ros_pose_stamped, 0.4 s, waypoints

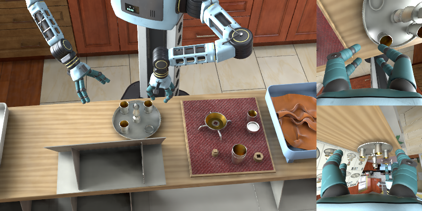R 454 -79 111, 16 69 -71, -97 22 0, 112, tips 19 -66 131, 19 66 131, -19 66 131, -19 -66 131. L 376 186 104, 1 0 -100, 11 -99 0, 37, tips 19 26 131, 19 -26 131, -19 -26 131, -19 26 131. Base. Camera 1494 602 1525, -58 -22 -78, -36 93 0
right_pose: {position: {x: 0.4535, y: -0.0787, z: 0.1109}, orientation: {x: -0.576, y: 0.722, z: 0.238, w: 0.301}}
right_gripper: {position: 0.1117}
right_thumb: {thumb_x: 0.0186, thumb_y: -0.0659, thumb_z: 0.1311}
right_index: {index_x: 0.0186, index_y: 0.0658, index_z: 0.1312}
right_middle: {middle_x: -0.0186, middle_y: 0.0658, middle_z: 0.1312}
right_ring: {ring_x: -0.0186, ring_y: -0.0658, ring_z: 0.1312}
left_pose: {position: {x: 0.3756, y: 0.1864, z: 0.1036}, orientation: {x: 0.999, y: 0.054, z: 0.003, w: 0.002}}
left_gripper: {position: 0.0366}
left_thumb: {thumb_x: 0.0188, thumb_y: 0.0264, thumb_z: 0.1307}
left_index: {index_x: 0.0186, index_y: -0.0264, index_z: 0.1305}
left_middle: {middle_x: -0.0186, middle_y: -0.0264, middle_z: 0.1305}
left_ring: {ring_x: -0.0186, ring_y: 0.0263, ring_z: 0.1313}
base: {forward: 0.0000, left: 0.0000, turn_left: 0.000}

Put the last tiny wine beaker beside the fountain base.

right_pose: {position: {x: 0.4537, y: -0.0785, z: 0.1107}, orientation: {x: -0.576, y: 0.722, z: 0.237, w: 0.301}}
right_thumb: {thumb_x: 0.0186, thumb_y: -0.0658, thumb_z: 0.1312}
right_index: {index_x: 0.0186, index_y: 0.0657, index_z: 0.1312}
right_middle: {middle_x: -0.0186, middle_y: 0.0657, middle_z: 0.1312}
right_ring: {ring_x: -0.0186, ring_y: -0.0657, ring_z: 0.1312}
left_pose: {position: {x: 0.3402, y: 0.3424, z: 0.1011}, orientation: {x: 0.995, y: 0.100, z: 0.000, w: -0.002}}
left_gripper: {position: 0.0364}
left_thumb: {thumb_x: 0.0188, thumb_y: 0.0264, thumb_z: 0.1308}
left_index: {index_x: 0.0186, index_y: -0.0262, index_z: 0.1306}
left_middle: {middle_x: -0.0186, middle_y: -0.0263, middle_z: 0.1305}
left_ring: {ring_x: -0.0186, ring_y: 0.0261, ring_z: 0.1314}
